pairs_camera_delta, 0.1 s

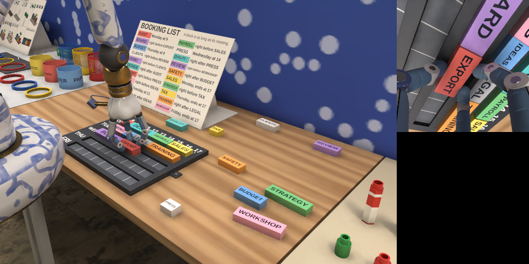R -186 27 1028, 7 85 52, 68 -42 60, 34, tips 0 -31 147, 18 12 148, -18 12 147. Base. Camera 514, 1 -90 -44

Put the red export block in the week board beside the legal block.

position x=+0 y=+0 z=+0 grip=+7 thumb thumb_x=+0 thumb_y=-4 thumb_z=-1 index index_x=+3 index_y=+2 index_z=-1 middle middle_x=-3 middle_y=+2 middle_z=-1
